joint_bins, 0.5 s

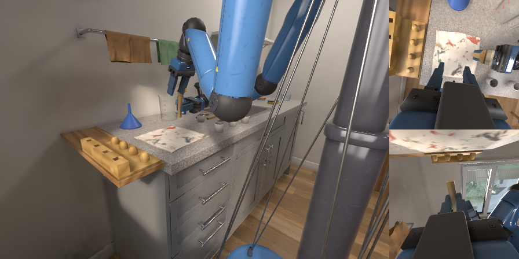R joints 1 14 64 86 -93 71, 498 1 1037, -5 100 -6, -99 -6 -13, 15. L joints -27 1 133 -12 -112 21, 438 83 1124, 42 1 -91, 2 -100 0, 48. Torso joints 829. Base. Camera -110 573 1199, 64 -70 -31, -74 -68 1

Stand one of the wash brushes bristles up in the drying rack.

100 126 124 146 161 147 0 123 129 127 126 128 132 121 128 128 128 128
